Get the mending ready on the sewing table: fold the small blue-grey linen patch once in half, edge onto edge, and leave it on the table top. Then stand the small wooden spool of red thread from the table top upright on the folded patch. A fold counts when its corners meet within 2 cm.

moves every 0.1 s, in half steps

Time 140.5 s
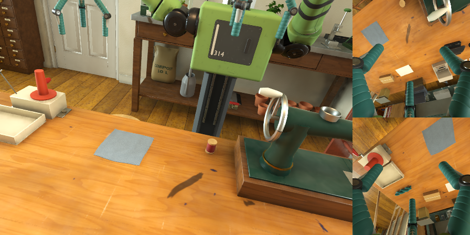C532 R444542405500600500598500482102e443496474 L537521365500600500598500483102e590483407

hold
R497502501
R491506505500496500500
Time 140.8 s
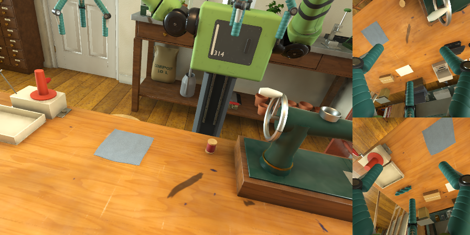C532 R444542406500600500598500483102e443496474 L537521365500600500598500483102e590483407

R479516512500490500500
R465530521499480497500e482532523
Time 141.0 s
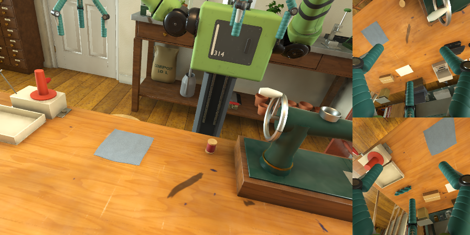C532 R443543406500600500599500485102e442497475 L537521365500600500598500483102e590483407

R452546530499472497500e474548530
R445564535500460496500e468566533
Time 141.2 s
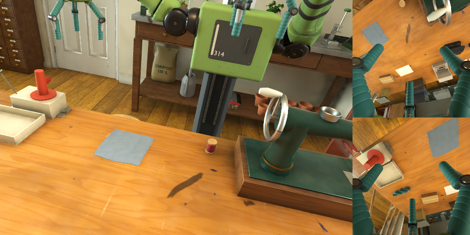C532 R439547409501600499600499493102e440501477 L537521365500600500598500483102e590483407

R444584537500450496500e464584533
R450602533501438494500e464600529
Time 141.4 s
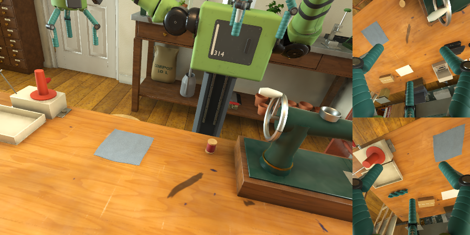C532 R434553412503600500600497507102e437507480 L537521365500600500598500483102e590483407

R463620526499426493500e465614521
R480632514500416491500e469624509
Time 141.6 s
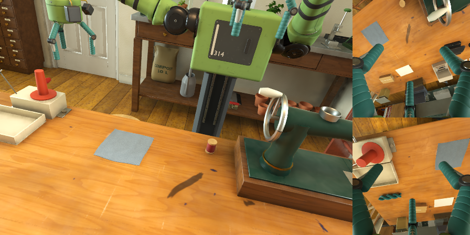C532 R431563414505600500596495527102e434516482 L537521365500600500598500483102e590483407

R501638498498404490500e474630494
R523638480497396492500e482634473
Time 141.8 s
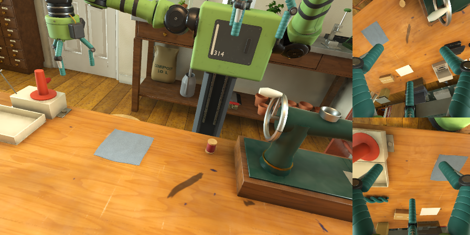C532 R431574414508600501585492551102e432526482 L537521365500600500598500483102e590483407

R544632461496388494500e489632454
R562622446493384496500e499628437
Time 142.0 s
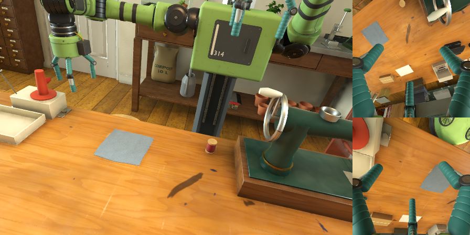C532 R433582412509600502572492569102e431537480 L537521365500600500598500483102e590483407

R576604431491382500500e507614426
R586586424490386502500e514596422
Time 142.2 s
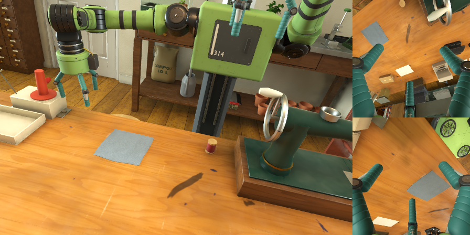C532 R440593406509600503538494592102e431547474 L537521365500600500598500483102e590483407

R589566423489392504500e519576416
R584548428488404505500e522558419
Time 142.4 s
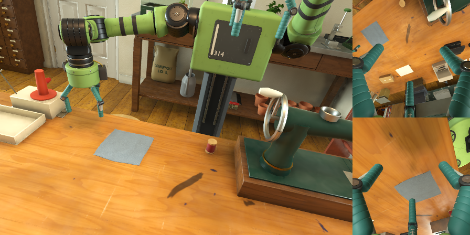C532 R447599400507600503509496599102e432554467 L537521365500600500598500483102e590483407

R575534434488416505500e522544428
R562522446490432506500
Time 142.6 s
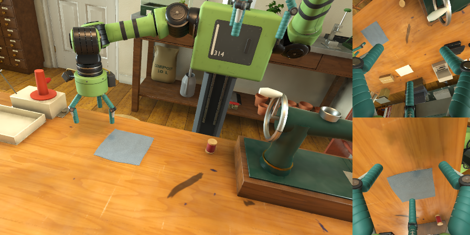C532 R453601394505600501486499599102e434558461 L537521365500600500598500483102e590483407

R546514460493450505500
R529506477496470505500
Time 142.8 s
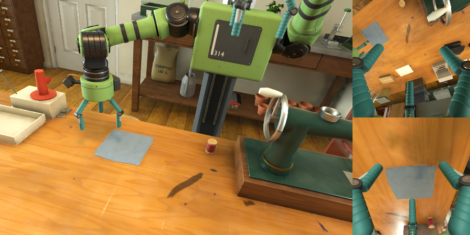C532 R457602391503600500472501596102e436560457 L537521365500600500598500483102e590483407

hold
hold
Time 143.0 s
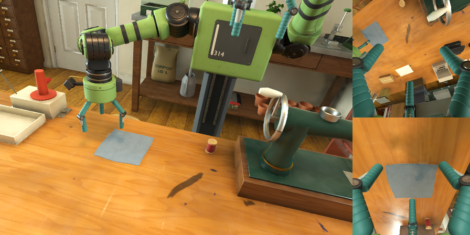C532 R458602390502600500469501595102e436561456 L537521365500600500598500483102e590483407

hold
hold
R500512500500500500478
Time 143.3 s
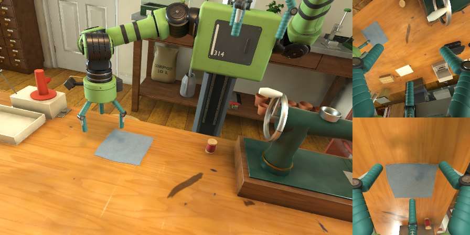C532 R458602390502600500469501595102e436561456 L537521365500600500598500483102e590483407

R500522500500500500460
R502534501500500500460
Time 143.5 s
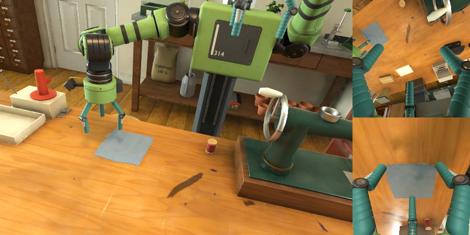C532 R458603390502600500469501595093e437561456 L537521365500600500598500483102e590483407

R502538501500500500460
R502540501500500500477
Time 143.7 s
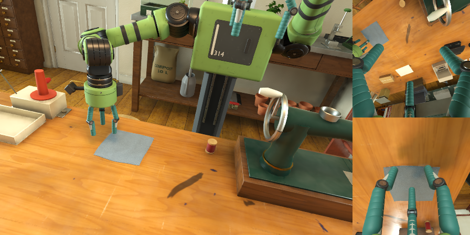C532 R458606390502600500469501595055e437562456 L537521365500600500598500483102e590483407

R501540503500500500484
R500536500
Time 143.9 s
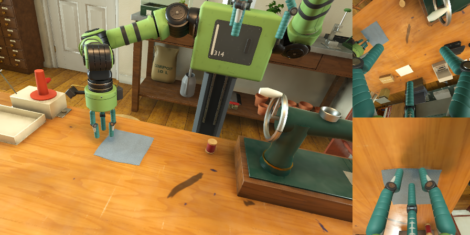C532 R459610390502600500469501595030e437563457 L537521365500600500598500483102e590483407

R499534502
R500530500
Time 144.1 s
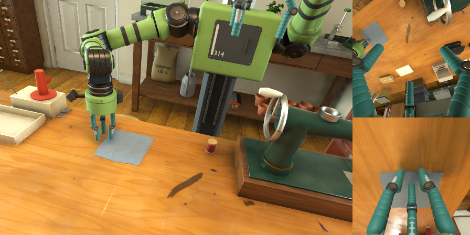C532 R458613391502600500469501595031e437564457 L537521365500600500598500483102e590483407

R500528500
hold
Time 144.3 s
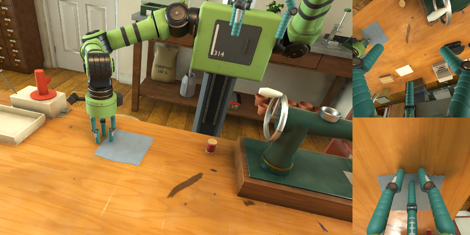C532 R458615391502600500469501595031e437565458 L537521365500600500598500483102e590483407

R500510500
hold
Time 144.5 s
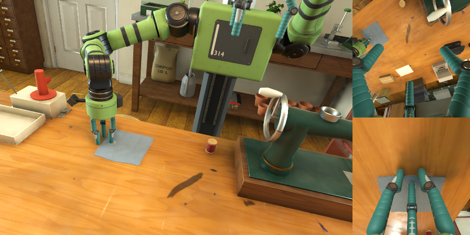C532 R459616391502600500469501595030e437565458 L537521365500600500598500483102e590483407

hold
R503504499500500500492
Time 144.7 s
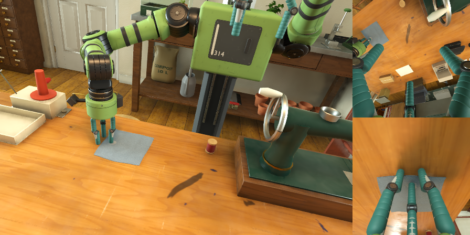C532 R459616391502600499469501595031e437565458 L537521365500600500598500483102e590483407

R507504499500500500486
R510504498
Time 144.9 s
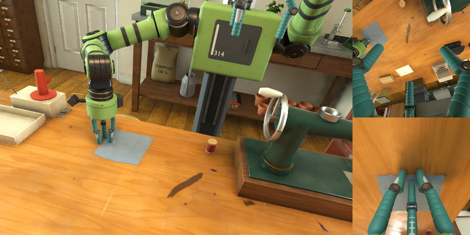C532 R459616390503600499469502595024e437565458 L537521365500600500598500483102e590483407

R510502498500500500492
R510504498
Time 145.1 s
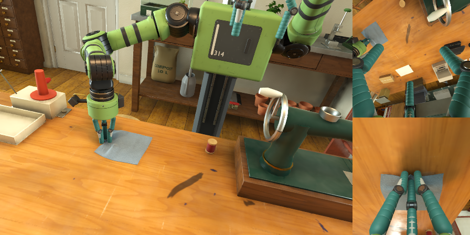C532 R460616390503600499469502595008e438565457 L537521365500600500598500483102e590483407

R510502498502500501495
R510504498
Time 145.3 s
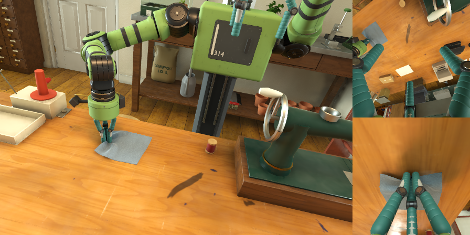C532 R460616390503600499469502595004e438566457 L537521365500600500598500483102e590483407

R513502497
R515488496502500510500
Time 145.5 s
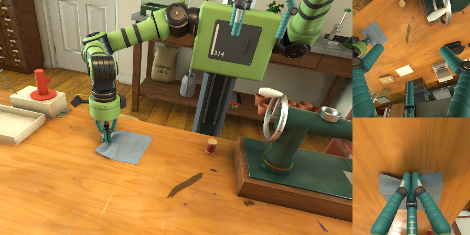C532 R461616390502600500469501595004e438566456 L537521365500600500598500483102e590483407

R520472496504500520500
R525456494507500530500e515496447
